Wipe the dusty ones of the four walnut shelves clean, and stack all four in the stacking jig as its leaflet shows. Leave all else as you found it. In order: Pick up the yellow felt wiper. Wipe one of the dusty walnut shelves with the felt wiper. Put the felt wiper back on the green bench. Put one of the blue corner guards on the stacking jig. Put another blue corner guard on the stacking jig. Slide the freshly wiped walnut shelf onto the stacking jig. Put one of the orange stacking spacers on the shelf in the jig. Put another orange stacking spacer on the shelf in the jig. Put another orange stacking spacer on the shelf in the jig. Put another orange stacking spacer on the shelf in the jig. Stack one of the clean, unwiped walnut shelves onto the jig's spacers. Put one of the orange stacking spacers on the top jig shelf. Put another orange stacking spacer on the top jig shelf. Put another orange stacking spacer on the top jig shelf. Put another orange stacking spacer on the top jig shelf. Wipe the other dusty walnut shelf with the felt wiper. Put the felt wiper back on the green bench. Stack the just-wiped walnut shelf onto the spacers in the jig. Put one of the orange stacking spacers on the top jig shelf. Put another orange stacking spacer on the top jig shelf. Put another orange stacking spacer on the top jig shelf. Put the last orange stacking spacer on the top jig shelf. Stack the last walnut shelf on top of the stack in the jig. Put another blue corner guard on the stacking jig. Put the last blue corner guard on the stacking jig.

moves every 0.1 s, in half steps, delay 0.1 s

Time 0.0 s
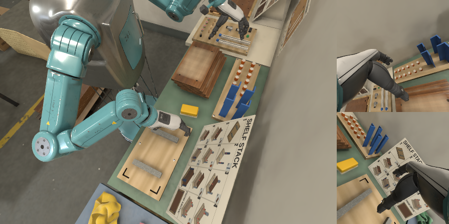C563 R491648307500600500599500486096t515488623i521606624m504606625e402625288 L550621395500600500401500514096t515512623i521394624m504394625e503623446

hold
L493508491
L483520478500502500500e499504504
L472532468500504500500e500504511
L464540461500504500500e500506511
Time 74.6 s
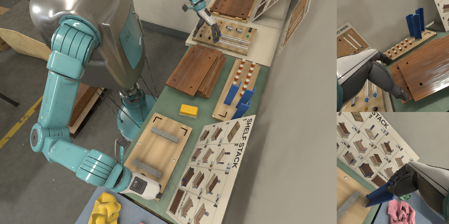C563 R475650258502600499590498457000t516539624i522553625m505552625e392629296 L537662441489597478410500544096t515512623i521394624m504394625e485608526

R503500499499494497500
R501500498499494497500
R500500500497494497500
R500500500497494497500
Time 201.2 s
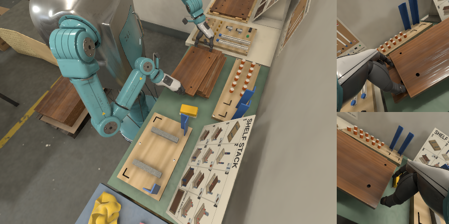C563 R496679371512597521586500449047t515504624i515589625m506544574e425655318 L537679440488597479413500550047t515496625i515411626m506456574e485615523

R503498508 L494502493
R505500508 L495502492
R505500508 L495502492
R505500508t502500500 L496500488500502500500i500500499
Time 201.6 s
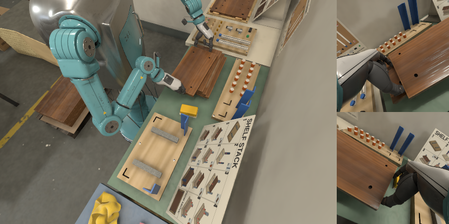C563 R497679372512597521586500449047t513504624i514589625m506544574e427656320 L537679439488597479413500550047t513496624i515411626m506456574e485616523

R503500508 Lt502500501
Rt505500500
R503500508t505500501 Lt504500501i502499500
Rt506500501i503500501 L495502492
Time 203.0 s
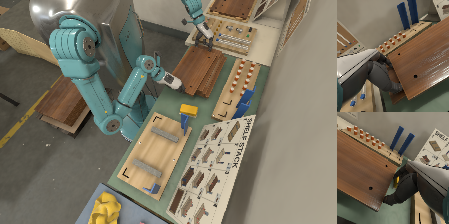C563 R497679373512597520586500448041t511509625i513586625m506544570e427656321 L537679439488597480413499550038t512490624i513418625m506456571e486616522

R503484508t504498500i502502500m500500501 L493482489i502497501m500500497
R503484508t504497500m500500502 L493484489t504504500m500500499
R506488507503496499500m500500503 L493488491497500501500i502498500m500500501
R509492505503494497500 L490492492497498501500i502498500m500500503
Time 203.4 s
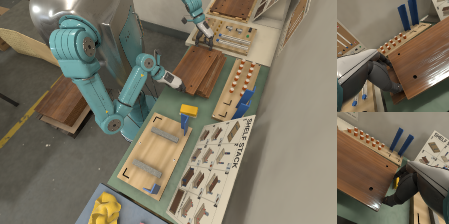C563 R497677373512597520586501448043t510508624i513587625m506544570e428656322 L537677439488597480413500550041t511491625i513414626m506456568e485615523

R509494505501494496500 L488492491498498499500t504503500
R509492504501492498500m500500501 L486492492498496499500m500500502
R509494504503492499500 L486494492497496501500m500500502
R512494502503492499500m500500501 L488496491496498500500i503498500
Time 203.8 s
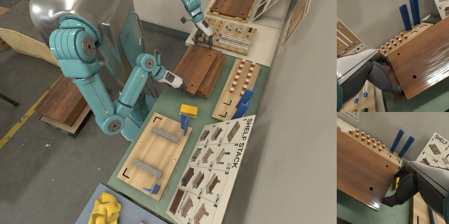C563 R499675372511597521588500452043t510507624i512588625m506544572e429656320 L535675439489597480411499546043t510492624i512413625m506456571e484615524

Rt505498500 L488496491496498500500
R503494508 Lm500500501
R503496508503496499500i503501501
hold
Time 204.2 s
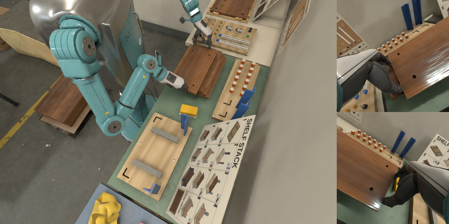C563 R500675372511597521589500454044t510506624i512588625m506544573e430655319 L534675440489597479410500544043t510493624i512412625m506456572e483615524

hold
hold
Rm500500501 Lt505502500
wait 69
B499499500
B494492500
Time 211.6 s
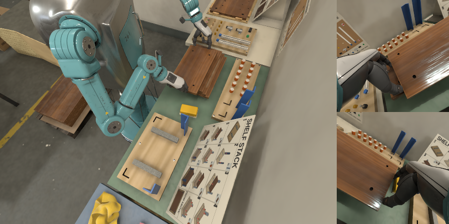C563 R500675372510597522589501454045t510506624i512589625m506544574e430655319 L534676440489597479410500544044t510493624i512412625m506456573e483615524

L493494489498502499500 B484481500
B475471500
B472467499
L492494486 B475470499
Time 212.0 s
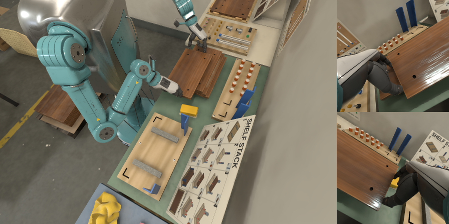C563 R489675362511597522589501454045t510506624i512589625m506544574e419655309 L523675430490597479410500544044t510493624i512412625m506456573e473615514

R505496510501498498500 B484480500
B494492500
B498494500
R507496511 B496487500
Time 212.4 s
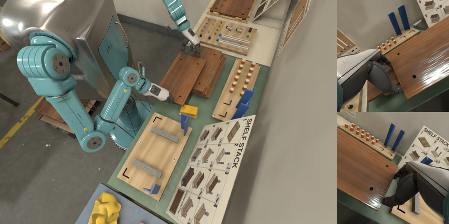C563 R483675356511597521589500454045t510506624i512589625m506544574e413655304 L518675424490597479410500544044t510493624i512412625m506456573e467615509

B492476500
B489466500
B486458501
B483452501
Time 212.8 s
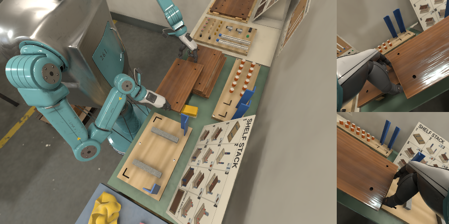C563 R477675343511597521589500454045t510506624i512589625m506544574e407655291 L512675411490597479410500544044t510493624i512412625m506456573e461615496

B481446501
B480442500
B479439500
B479438501
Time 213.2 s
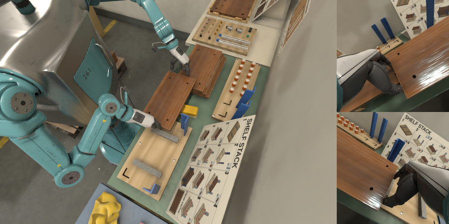C563 R465675319511597521589500454045t510506624i512589625m506544574e395655266 L499675387490597479410500544044t510493624i512412625m506456573e448615472

B479438501
B479439501
B480442501
B481446500
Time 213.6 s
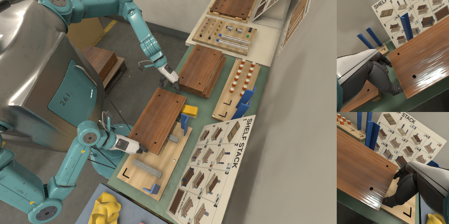C563 R452675293511597521589500455045t510506624i512589625m506544574e382655241 L486675362490597479410500543044t510493624i512412625m506456573e435615446

B483452500
B486458501
B489466501
B491475500
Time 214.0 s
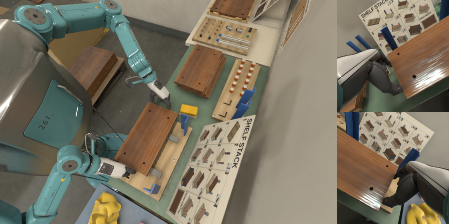C563 R443675275511597521589500455045t510506624i512589625m506544574e373655223 L477675344490597479410500543044t510493624i512412625m506456573e425615428

B494484500
B497492500
hold
hold
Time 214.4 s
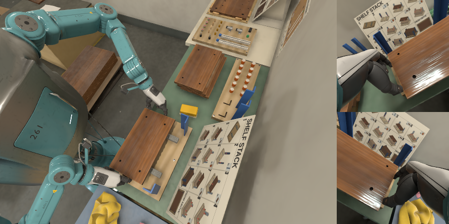C563 R440675271511597521589500455045t510506624i512589625m506544574e371655218 L474675339490597479410500543044t510493624i512412625m506456573e423615424

hold
hold
hold
R503498508 L496498488
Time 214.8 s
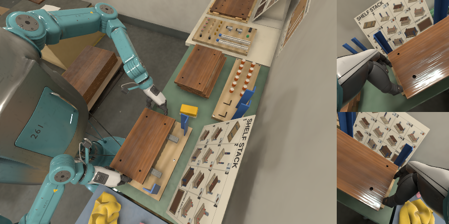C563 R440675271511597521589500455045t510506624i512589625m506544574e371655218 L475675340490597479410500543044t510493624i512412625m506456573e423615424

R505502508503498499500 L496502488497502501500
R507506505504498501500 L501506485499504504500
R509510504 L503510482
R512514502504498501500 L503512482499502504500
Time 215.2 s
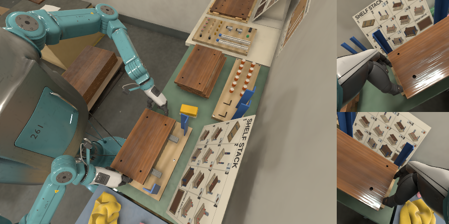C563 R441677271509597522589502454045t510506624i512589625m506544574e371655218 L476677339488597480410498544044t510493624i512412625m506456573e424616422

R511514504504498501500 L502514484499502504500
R511514504504498501500 L505514482499504504500
R512514502504498501500 L505514481499504504500
R512512502504498501500 L503514482499502504500
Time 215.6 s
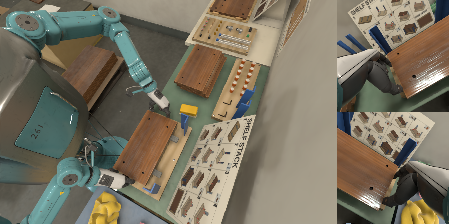C563 R443681270507597523589505454045t510506624i512589625m506544574e371655218 L478681338485597481410495544044t510493624i512412625m506456573e426618420

R511510504504498501500 L500512483499502504500
R509510505504498501500 L500512483
R509506505 L499506485499502502500
R506504507 L497502486
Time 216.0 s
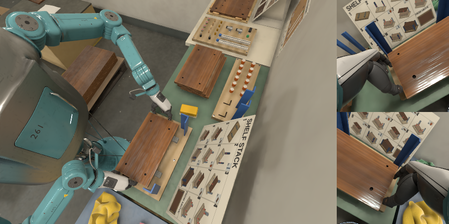C563 R444684269505597524589507454045t510506624i512589625m506544574e371655217 L479684337484597482410493543044t510493624i512412625m506456573e428619418

R505498508503498499500
L494498487
hold
hold
R503496508 L495496485
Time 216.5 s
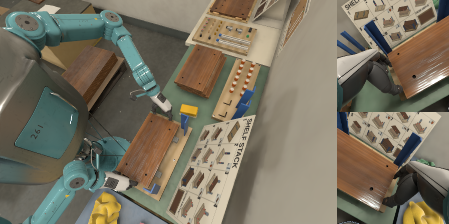C563 R445684269504597524589507454045t510506624i512589625m506544574e371655217 L479684337484597483410493543044t510493624i512412625m506456573e428619417

R509496505 L499496485
R514496503 L505496482
R518496503 L510498480
R521498501 L512498479
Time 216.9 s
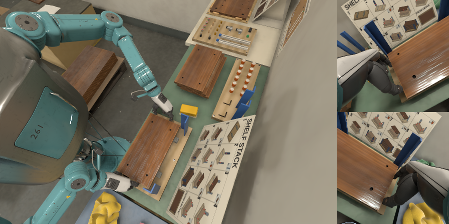C563 R447684268504597524589507454045t510506624i512589625m506544574e372654217 L481684336483597483410492543044t510493624i512412625m506456573e429620416

R522498500 L513496477
R522496500 L513496477
R519496501 L510496478
R518496503 L508496479
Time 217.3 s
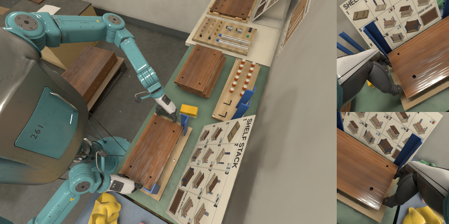C563 R450684266504597524589507454045t510506624i512589625m506544574e374654217 L485684334483597483410492543044t510493624i512412625m506456573e431620413

R516496504 L505496481
R511496504 L503496482
hold
hold
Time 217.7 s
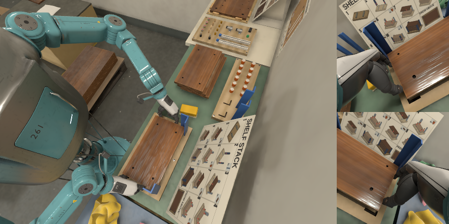C563 R452684265504597524589507454045t510506624i512589625m506544574e375654217 L486684333483597483410492543044t510493624i512412625m506456573e432620412

hold
L494498487
R503498510
R503500510 L494500487
R503500510 L494500487
R502500511 L494500487
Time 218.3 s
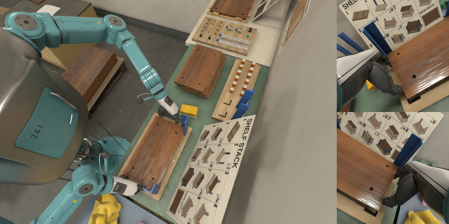C563 R452685265505597524589507454045t510506624i512589625m506544574e375654217 L486685333484597482410493543044t510493624i512412625m506456573e432621412

L494500487
R503500510
L496500488497504501500
hold
L494500487
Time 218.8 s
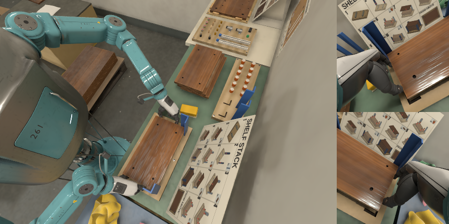C563 R452685265505597524589507454045t510506624i512589625m506544574e375654217 L487685333483597483410493544045t510494624i512412625m506456573e432621411

R502500511
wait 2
R497500503 L497498497
R489500494 L500498506
R488500487 L501498513
R485496484 L504496517m500500501
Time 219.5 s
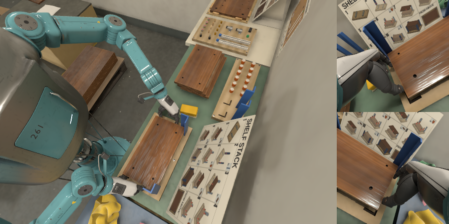C563 R451685264505597525589507455046t514506624i514589626m506544574e373653215 L487685334483597482411493544046t513494624i514411625m506456573e432620413

R482480485t501499501m500500501 L503486514
R481460488t500499500 L501474509t501501500m500500501
R477442481 L495458509m500500501
R475430469 L492446510
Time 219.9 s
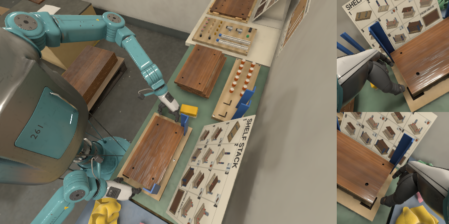C563 R448681262505597525589507455047t515504625i515589626m506544574e371652212 L487682337483597482411493545046t515494624i515411625m506456574e431618414

R480434452497498501500 L490442509500498500500
R487444437493498502500e499462446 L493442508503498499500
R495448428491498501500e499454440 L495442507506494496500
R501448423491498501500 L497440503509490493500
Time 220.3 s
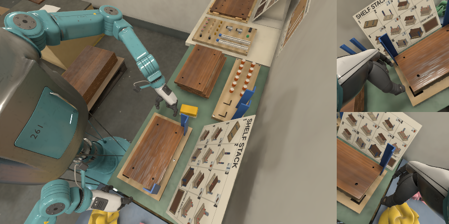C563 R444666250505597522589506456047t515504624i515589626m506544574e370644200 L485669339484597483410493543046t515495624i515411625m506456574e430612419

R502450422493496502500 L498438506512488492500
R502462439494498500500 L498442506512490492500
R501482470 L499464504508494495500
L501486503
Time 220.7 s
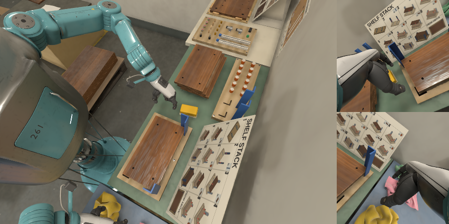C563 R444657236505598518590503457047t515504624i515589626m506544574e368635192 L485657340492599489407496536046t516495624i515411625m506456574e432609419

hold
hold
hold
hold
hold
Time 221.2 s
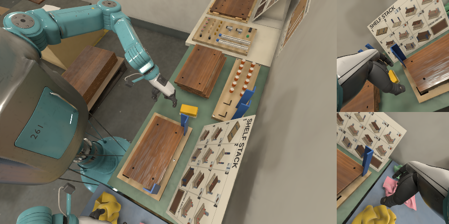C563 R444657235505598517590503457047t515504624i515589626m506544574e368635192 L485656340492599490407496536046t516495624i515411625m506456574e432608419

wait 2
L499504519500492500500
R499500502 L500510540503484499500
R499500502 L499516564505478498500e472488530
L499518577508472497500
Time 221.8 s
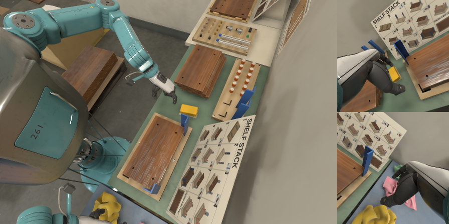C563 R444657236505598517590503457047t515504624i515589626m506544574e369636192 L485657346493599491404496528046t516495624i515411625m506456574e430608421

L500518584508470497500
L500518585508470497500
L497518587508468497500
L494520588508468497500
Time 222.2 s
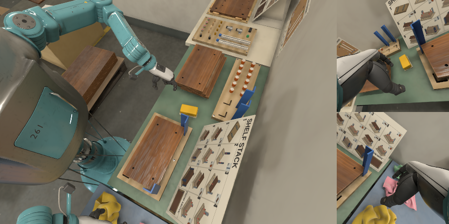C563 R444657236505598517590503457047t515504624i515589626m506544574e368635192 L485662366498600495400498503046t516495624i515411625m506456574e420605430

L493522587508470497500
L488522587507470498500
L483520585504472500500
L476518581503472499500
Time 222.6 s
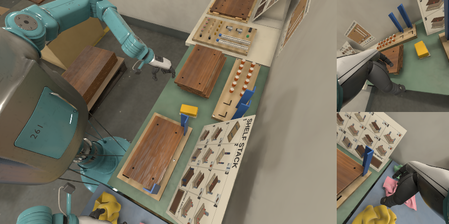C563 R444657236505598517590503457047t515504624i515589626m506544574e368635192 L483666385500600499402500481046t516495624i515411625m506456574e411602436

L470516579500474500500
L468514580500474500500
L467514582500474500500
L463514580500474500500
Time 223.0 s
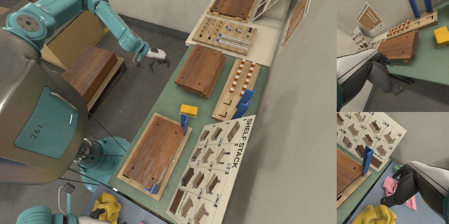C563 R444657236505598517590503457047t515504624i515589626m506544574e368635192 L476669402500600499407500462046t516495624i515411625m506456574e402595441

L465512575502474501500
L471508564502478501500
L478508552500482500500
L482506536500488500500
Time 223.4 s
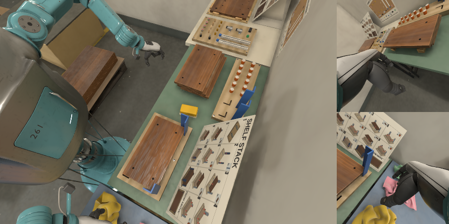C563 R444657236505598517590503457047t515504624i515589626m506544574e368635192 L470672416500600499415500448046t516495624i515411625m506456574e396589443

L489504517
hold
L500500500
hold
Li500499500
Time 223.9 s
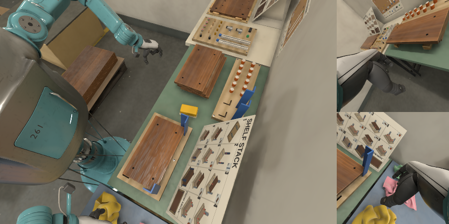C563 R444657236505598517590503457047t515504624i515589626m506544574e368635192 L468672419500600500416500446047t516495624i515411625m506456574e395588443

Lt500503500i501497500m500500504
Lt500507501i503492501m499498521
Lt500512500i506490500m499478541
L500500500500498500500t500513499i506490500m500445544
Lt500510498i505492499m501448527
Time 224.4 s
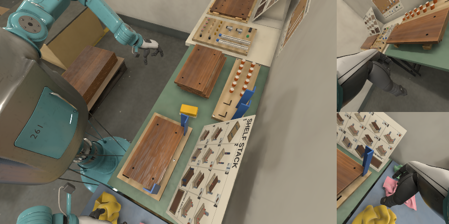C563 R444657236505598517590503457047t515504624i515589626m506544574e368635192 L468672419500600500416500445075t515507624i521400626m505434618e395588443

Lt500505499i503494499m501461508
Lm501483499
hold
hold
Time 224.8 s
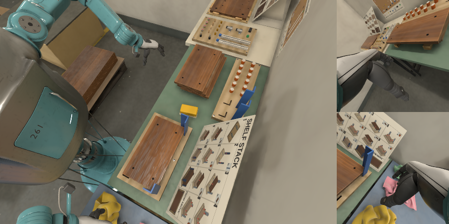C563 R444657236505598517590503457047t515504624i515589626m506544574e368635192 L468672419500600500416500445096t515512623i524394624m506394625e395588443

Lm500499500 B500501499
B500505495
B500511487
B499519476
L501502503 B499527466
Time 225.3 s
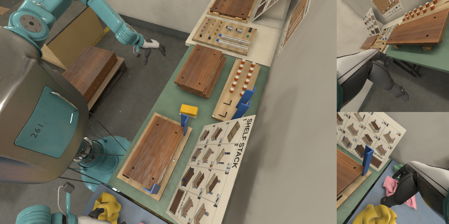C563 R442657236505598517589503454047t515504624i515589626m506544574e364635196 L472672418500600500415500448096t515512623i524394624m506394625e401588446

B499534457
B499540449
B499546442
B500551436
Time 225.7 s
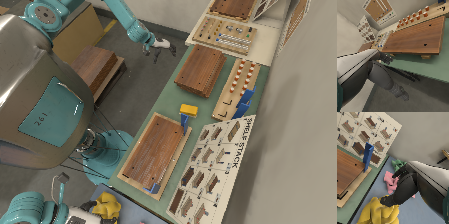C563 R433657241508598517581503442047t515504624i515589626m506544574e349635214 L488672417500600500408500460096t515512623i524394624m506394625e423588455

B500555431
B500558427
B501561424
B501562422
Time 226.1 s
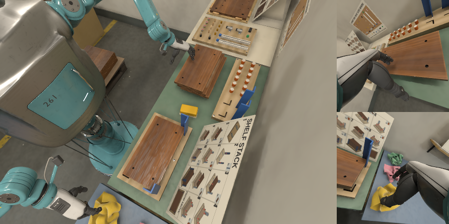C563 R420657252511598514567503426047t515504624i515589626m506544574e332635245 L513672412500600500402500481096t515512623i524394624m506394625e459588463

B501562422
B501561423
B500559425
B500556429
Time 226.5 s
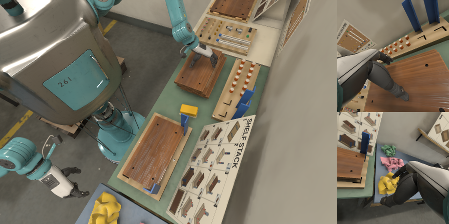C563 R410657266514598511547503412047t515504624i515589626m506544574e322635280 L538672399500600500400500505096t515512623i524394624m506394625e498588461

B500552434
B500548439
B500542446
B499536454
